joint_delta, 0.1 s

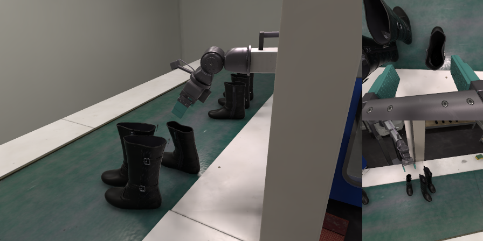R joints 7 155 162 -5 -57 10, 857 -118 274, 52 -14 -84, -27 -96 0, 94. Torso joints 778. Base. Camera 749 682 596, 14 -90 -42, -99 -12 -6

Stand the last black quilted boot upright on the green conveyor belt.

done
